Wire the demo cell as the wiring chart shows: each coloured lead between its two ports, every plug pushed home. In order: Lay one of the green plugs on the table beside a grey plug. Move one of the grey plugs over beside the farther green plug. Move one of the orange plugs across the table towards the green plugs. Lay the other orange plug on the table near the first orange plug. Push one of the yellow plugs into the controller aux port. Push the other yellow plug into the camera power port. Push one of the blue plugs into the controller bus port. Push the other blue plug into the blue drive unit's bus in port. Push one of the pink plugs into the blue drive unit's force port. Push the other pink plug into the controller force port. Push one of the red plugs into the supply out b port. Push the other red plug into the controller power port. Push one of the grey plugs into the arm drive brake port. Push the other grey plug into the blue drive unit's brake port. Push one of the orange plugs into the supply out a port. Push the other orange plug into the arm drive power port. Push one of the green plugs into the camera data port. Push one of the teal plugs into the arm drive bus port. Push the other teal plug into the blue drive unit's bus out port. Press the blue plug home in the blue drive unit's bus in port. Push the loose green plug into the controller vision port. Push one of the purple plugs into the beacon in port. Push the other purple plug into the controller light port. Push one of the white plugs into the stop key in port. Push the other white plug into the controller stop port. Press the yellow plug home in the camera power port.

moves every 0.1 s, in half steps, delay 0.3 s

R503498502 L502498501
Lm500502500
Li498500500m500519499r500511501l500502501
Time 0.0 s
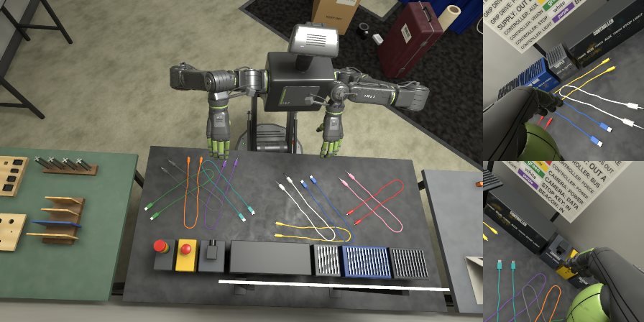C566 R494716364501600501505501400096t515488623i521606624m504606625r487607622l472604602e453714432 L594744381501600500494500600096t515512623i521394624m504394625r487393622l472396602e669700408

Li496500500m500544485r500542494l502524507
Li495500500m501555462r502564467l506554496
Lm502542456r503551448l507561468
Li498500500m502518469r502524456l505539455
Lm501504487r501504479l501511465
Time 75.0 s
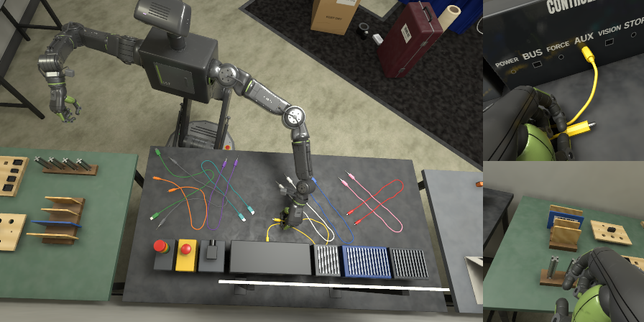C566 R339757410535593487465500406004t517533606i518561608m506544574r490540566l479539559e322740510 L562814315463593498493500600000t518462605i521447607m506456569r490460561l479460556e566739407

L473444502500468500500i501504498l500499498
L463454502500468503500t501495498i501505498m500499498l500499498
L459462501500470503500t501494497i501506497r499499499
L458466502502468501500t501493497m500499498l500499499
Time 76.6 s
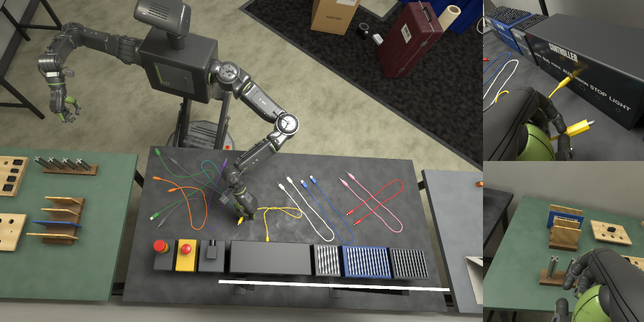C566 R339757410535593487465500406004t517533606i518561608m506544574r490540566l479539559e322740510 L515792314485592465408500539000t517462606i519447607m506455563r490457556l478458551e557735394

L443524486500462500500e405520456
L463534479500478500500e430514473
L481536472500492500500
L494524482
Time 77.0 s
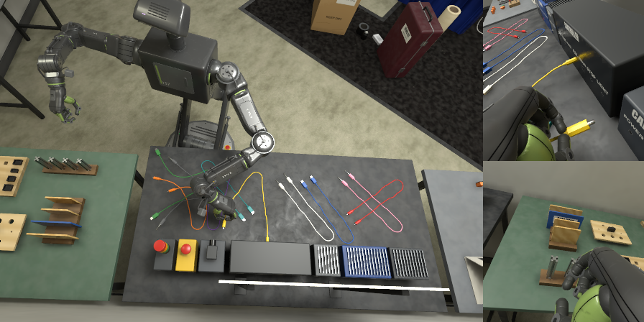C566 R339757410535593487465500406004t517533606i518561608m506544574r490540566l479539559e322740510 L497796312499593463400500501000t517462606i519447607m506455562r490457556l478458551e533742377

L499508494
Lt501492496i501507496
Lt501495497i501505497
Lt501495498i501504498
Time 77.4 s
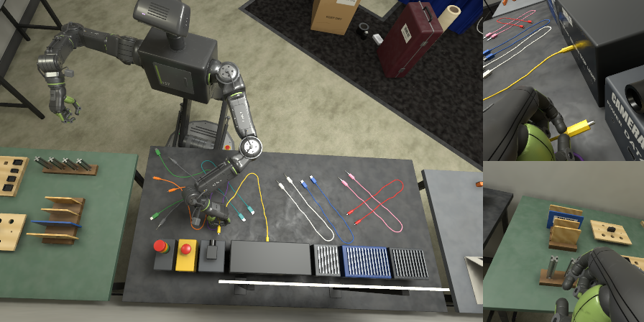C566 R339757410535593487465500406004t517533606i518561608m506544574r490540566l479539559e322740510 L493802307502593463400500495000t517462606i519447607m506455563r490457556l478458551e522745373

Lm500500501
hold
hold
hold
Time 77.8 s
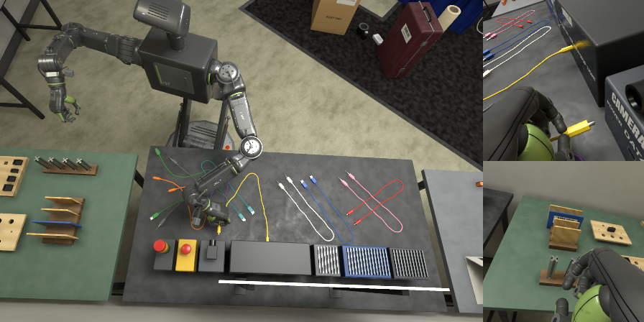C566 R339757410535593487465500406004t517533606i518561608m506544574r490540566l479539559e322740510 L493802307502593463400500495000t517463607i519447608m506455563r490457556l478458551e522745373

L503500492510498500500
L504504485520498500500
L502506481526498500500
L502504481524498498500
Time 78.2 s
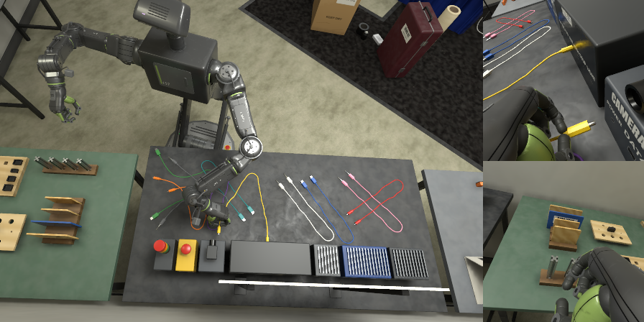C566 R339757410535593487465500406004t517533606i518561608m506544574r490540566l479539559e322740510 L493802307502593463400500495000t517463607i519447608m506455563r490457556l478458551e522745373

L501500483
L502498484503500500500
L502498484
L502498484
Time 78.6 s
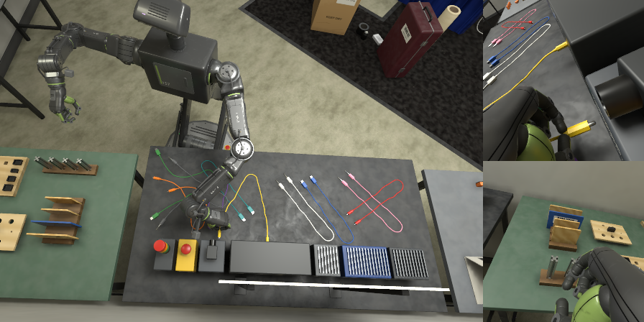C566 R339757410535593487465500406004t517533606i518561608m506544574r490540566l479539559e322740510 L493803304503598479400502493000t517463607i519447608m506455563r490457556l478458551e513745370

hold
Lt502494497i501506497
L501498496t502493496
Lt502492496i501507496
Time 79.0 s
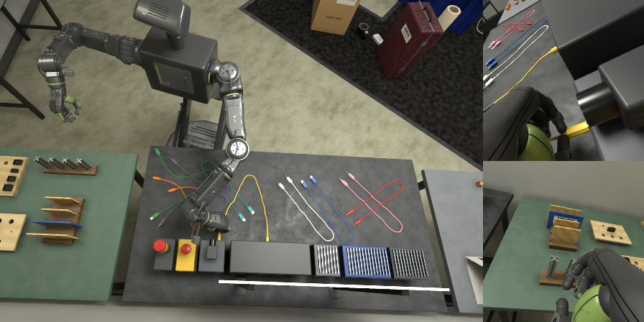C566 R339757410535593487465500406004t517533606i518561608m506544574r490540566l479539559e322740510 L494804300504598481400502493000t516462607i519447608m506455563r490457556l478458551e508744370

Lt502491495i501508495m500500499
L498496493496492502500
L496496489492486501500
L497496488486488502500t503492496i502508496r500499500
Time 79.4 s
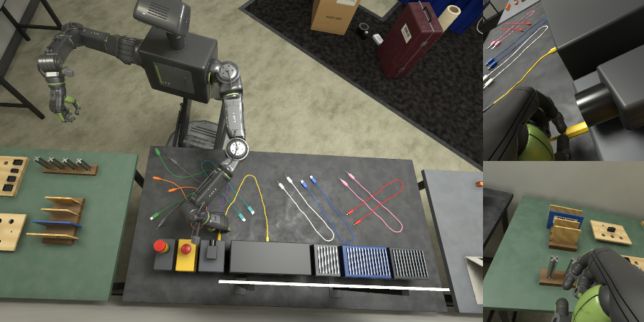C566 R339757410535593487465500406004t517533606i518561608m506544574r490540566l479539559e322740510 L493804300504598481400502493000t516462607i519447608m506455563r490457556l478458551e508744370

L499498484480494502500
L501498486479498501500i501507496
L500498490482500501500
L499496492487502500500t502493496
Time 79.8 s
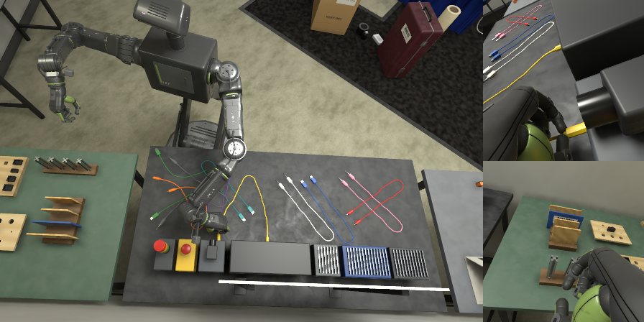C566 R339757410535593487465500406004t517533606i518561608m506544574r490540566l479539559e322740510 L493803299505596474401501485000t516462607i520446608m506455562r490457556l478458551e506745369

hold
hold
L501498498499500502500
L505500504t503496497i501504497m500500502r500501502l501501501
